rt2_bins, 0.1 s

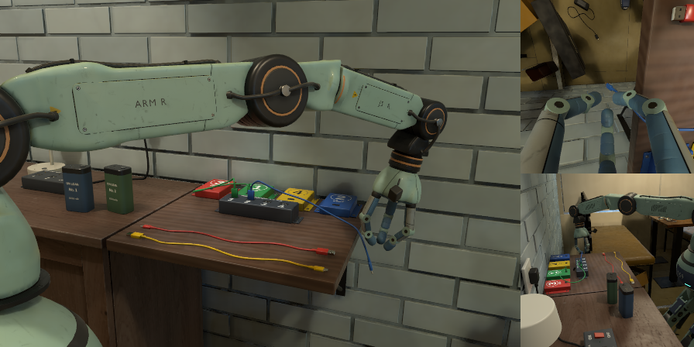R 450 -458 800, -9 20 -98, 61 78 11, 19, tips 0 -18 147, 15 8 146, -15 9 146. Base. Camera -418 -411 1159, 94 22 -26, 23 -97 1

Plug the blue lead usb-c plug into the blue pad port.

0 128 129 127 130 125 141 221 128 128 128 128 128 128 128 128 128 128 128 128
